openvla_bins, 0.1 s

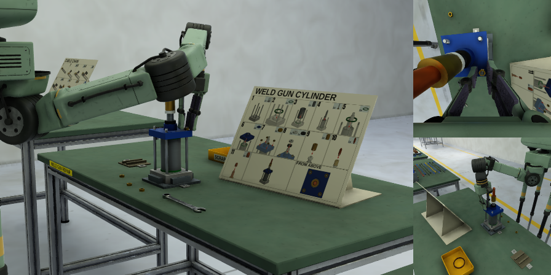R -58 -41 1669, -14 97 19, 85 2 52, 19. Base. Camera 408, 0 -99 -17

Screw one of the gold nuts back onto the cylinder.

128 128 127 129 118 125 40 128 128 128
